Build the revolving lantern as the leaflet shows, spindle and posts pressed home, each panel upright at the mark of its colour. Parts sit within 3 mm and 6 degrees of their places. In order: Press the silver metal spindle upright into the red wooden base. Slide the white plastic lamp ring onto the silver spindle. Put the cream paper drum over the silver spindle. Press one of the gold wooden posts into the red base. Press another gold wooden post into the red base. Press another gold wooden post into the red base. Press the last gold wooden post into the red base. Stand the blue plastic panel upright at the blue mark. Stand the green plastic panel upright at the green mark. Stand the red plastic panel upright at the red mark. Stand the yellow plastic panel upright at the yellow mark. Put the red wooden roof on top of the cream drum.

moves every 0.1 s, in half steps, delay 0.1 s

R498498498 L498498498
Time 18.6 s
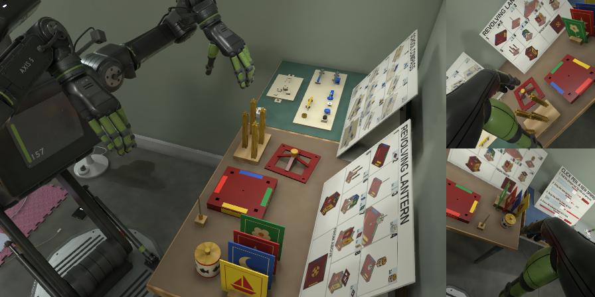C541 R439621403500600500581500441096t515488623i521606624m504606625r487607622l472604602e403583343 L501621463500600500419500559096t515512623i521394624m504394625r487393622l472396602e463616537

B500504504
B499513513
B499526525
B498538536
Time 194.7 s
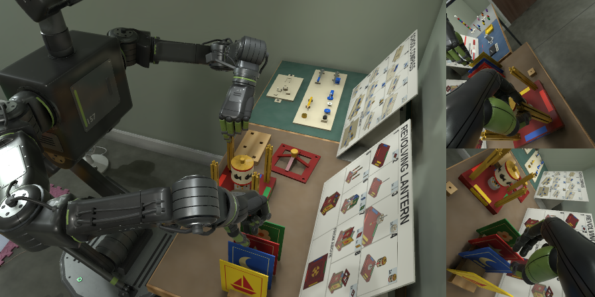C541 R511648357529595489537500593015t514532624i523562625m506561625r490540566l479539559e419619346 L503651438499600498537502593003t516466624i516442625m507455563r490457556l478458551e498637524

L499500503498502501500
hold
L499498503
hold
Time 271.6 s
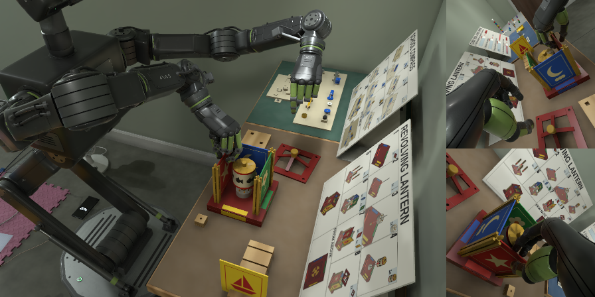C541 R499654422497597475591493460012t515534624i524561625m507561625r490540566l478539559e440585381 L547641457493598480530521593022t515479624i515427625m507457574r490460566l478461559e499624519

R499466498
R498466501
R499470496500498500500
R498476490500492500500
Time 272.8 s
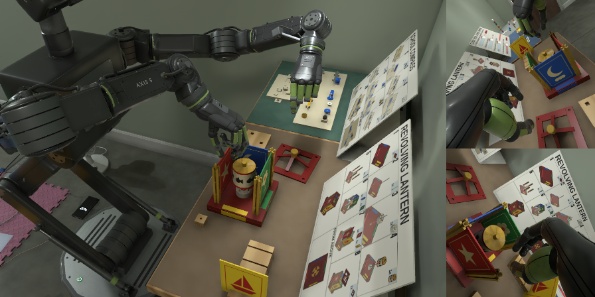C541 R501642410501597475600499499014t515533624i524562625m507562625r490540566l478539559e428585365 L547641457494598480530521593022t515479624i515427625m507457574r490460566l478461559e499624519

R502498462500472500500
R503500460500474500500
R503500460500474500500
R503500460500474500500e474518472
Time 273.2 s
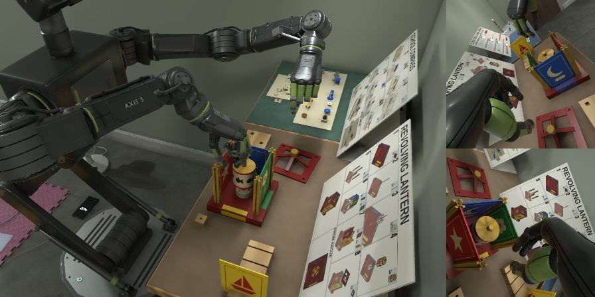C541 R503642402505597476598500520014t515533624i524562625m507562625r490540566l478539559e422590356 L547641457494598480530521593022t515479624i515427625m507457574r490460566l478461559e499624519

R503498458500474500500
R502496456500476500500
R501498454500476500500
R501498454500474500500
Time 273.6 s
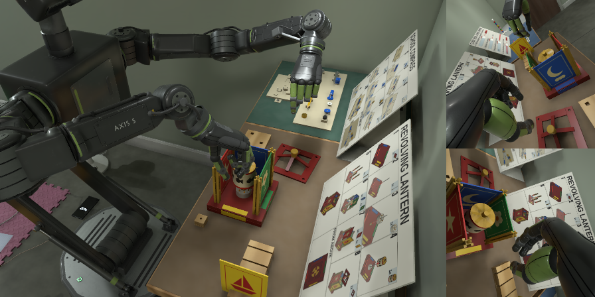C541 R504642393509597477592500538014t515533624i524562625m507562625r490540566l478539559e416594350 L547641457494598480530521593022t515479624i515427625m507457574r490460566l478461559e499624519

R503498454500474500500
R503500454500476500500
R504500455499476498500
R504500455499476498500
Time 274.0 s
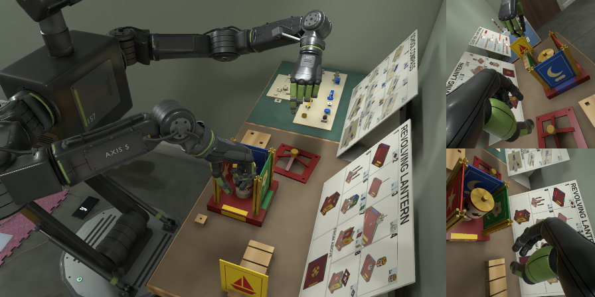C541 R505642383513597479584500555014t515533624i524562625m507562625r490540566l478539559e412600346 L547641457494598480530521593022t515479624i515427625m507457574r490460566l478461559e499624519

R502498456500476500500
R502502456500478500500
R501504454500478500500e503516497
R504502455500478500500e506514500
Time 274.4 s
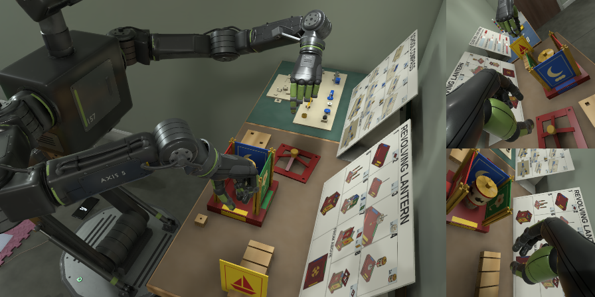C541 R506643373517597482573500568014t515533624i524562625m507562625r490540566l478539559e410605344 L547641457494598480530521593022t515479624i515427625m507457574r490460566l478461559e499624519

R503502458500478500500e509514501
R501502459500478500500
R501502454498476501500
R502504452498476501500
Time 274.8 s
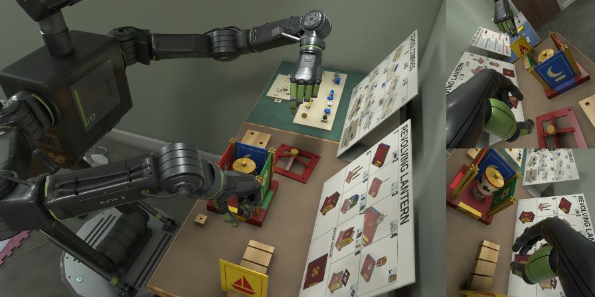C541 R507644363520597486561500579014t515533624i524562625m507562625r490540566l478539559e411608343 L547641457494598480530521593022t515479624i515427625m507457574r490460566l478461559e499624519

R503506449500476500500
R503508454500476500500
R501512459499478498500
R500514463497482499500
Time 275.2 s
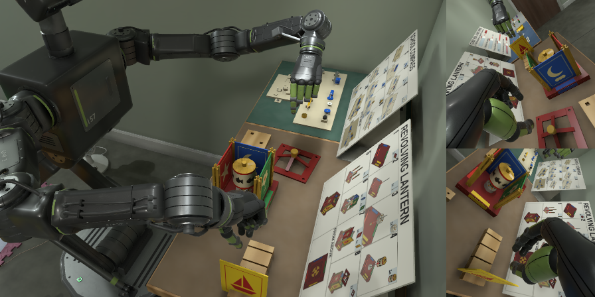C541 R508646353522597489545500589014t515533624i524562625m507562625r490540566l478539559e416611345 L547641457494598480530521593022t515479624i515427625m507457574r490460566l478461559e499624519

R499514466498486501500
R499516475500490500500
R499520481500496500500
R497522488
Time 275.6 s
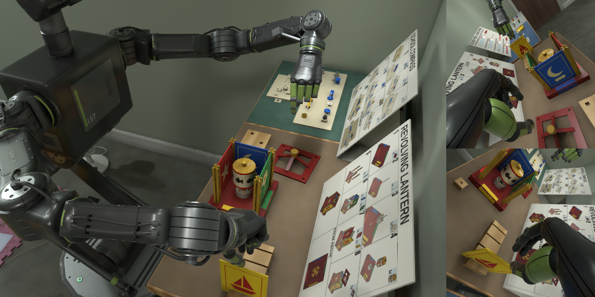C541 R508650346523597491537499593014t515533624i524562625m507562625r490540566l478539559e421614348 L547641457494598480530521593022t515479624i515427625m507457574r490460566l478461559e499624519

R497522493
R497518497
R500510500
R499504503
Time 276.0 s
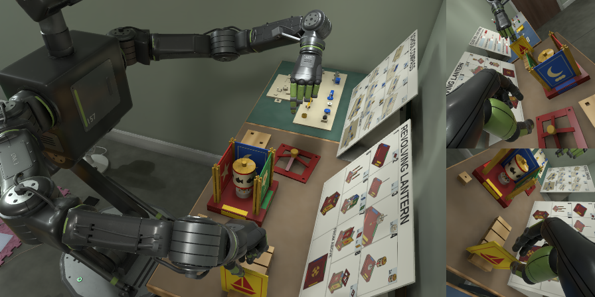C541 R508655344523597491537500593014t515533624i524562625m507562625r490540566l478539559e421616348 L547641457494598480530521593022t515479624i515427625m507457574r490460566l478461559e499624519

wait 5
R499496503
hold
hold
hold
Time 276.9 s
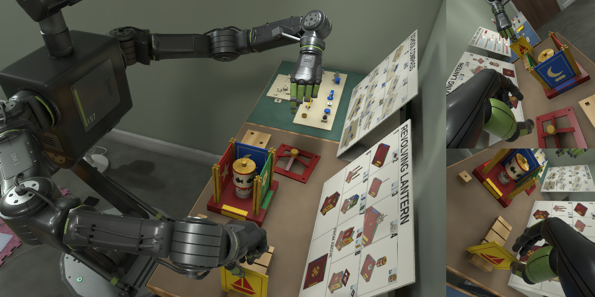C541 R508655345523597491537500593014t515533624i524562625m507562625r490540566l478539559e421616348 L547641457494598480530521593022t515479624i515427625m507457574r490460566l478461559e499624519

R499504503
R500508504
R498510505
R497508503
R498508501
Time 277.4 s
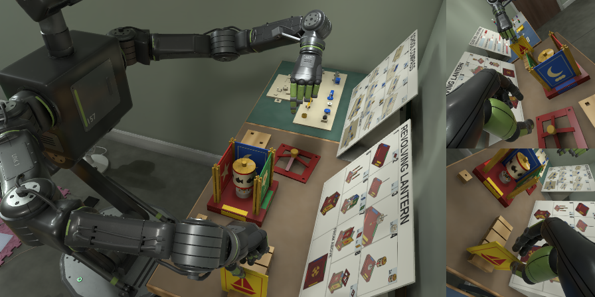C541 R509657345523597491537500593014t515533624i524562625m507562625r490540566l478539559e421617347 L547641457494598480530521593022t515479624i515427625m507457574r490460566l478461559e499624519

R499508503e503498503
R500508504
R500506504
hold
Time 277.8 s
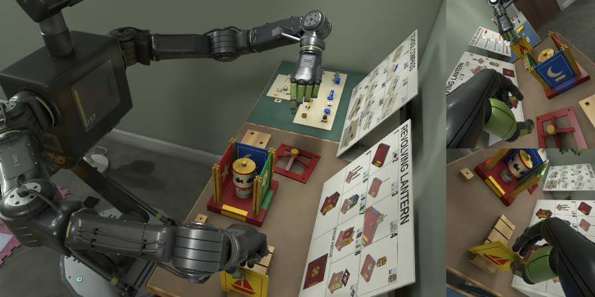C541 R509659345523597491537500593014t515533624i524562625m507562625r490540566l478539559e421617347 L547641457494598480530521593022t515479624i515427625m507457574r490460566l478461559e499625519

hold
hold
Rt500505500i500495500m500495500
hold
Rt500505500i500494500m500495500
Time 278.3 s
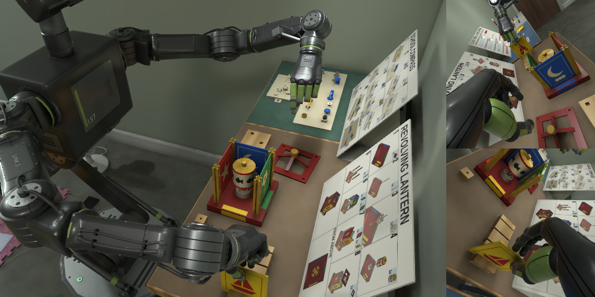C541 R509659345523597491537500593013t515533624i524561626m507561625r490540566l478539559e421618347 L547641457494598480530521593022t515479624i515427625m507457574r490460566l478461559e499624519

R498498501t500505500i500494500m500495500
Rt500504500i500494500m500495500
Rt500505500i500495500m500495500
Rt500503499i499498499m499499499
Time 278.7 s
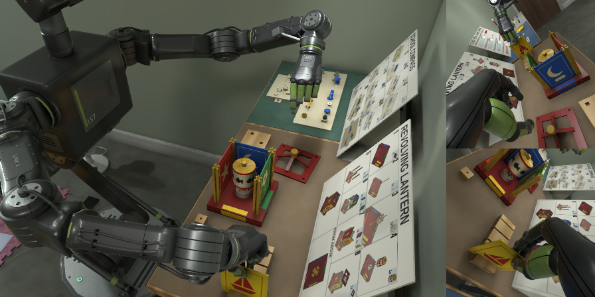C541 R509659345523597491537500593000t515539625i524554626m507554626r490540566l478539559e421618347 L547641457494598480530521593022t515479624i515427625m507457574r490460566l478461559e499624519

Rt501508497i499497498m499498498r500500499l501500499
Rt502512495i498495497m499496497r500500497l501500497
hold
Rt501511496i498494498m500495498r500500497
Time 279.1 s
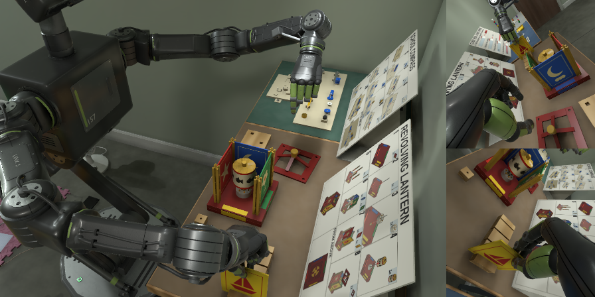C541 R509660345523597491537500593000t515540624i524553625m506554625r490540565l479539558e421618347 L547641457494598480530521593022t515479624i515427625m507457574r490460566l478461559e499624519

Rr500500497l500500498
R499492503l501501498
R499490503r500500497l501501498
R499490503r500500497l500501498
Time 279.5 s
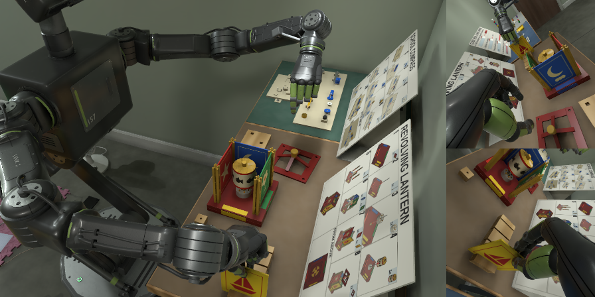C541 R509659345523597491537500593000t515540624i523553626m507553625r490540561l479540555e421618347 L547641457494598480530521593022t515479624i515427625m507457574r490460566l478461559e499624519

R496490501
R497486499r500501497l500500498
R497482499
R498480501l500501498
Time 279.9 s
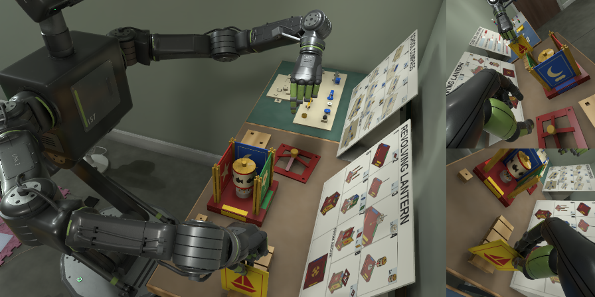C541 R509657345523597491537500593000t515540624i523553626m507553625r491540558l479541553e422617348 L547641457494598480530521593022t515479624i515427625m507457574r490460566l478461559e499624519

R497478503
R499478503r499501499
R499476503
R499478503
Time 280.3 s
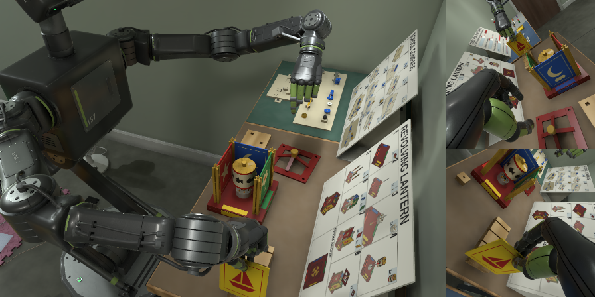C541 R509653345523597491537500593000t515540624i523553626m507554625r490541556l478542551e422615348 L547641457494598480530521593022t515479624i515427625m507457574r490460566l478461559e499624519

R499484503r500502500
R499490503
hold
R497498503
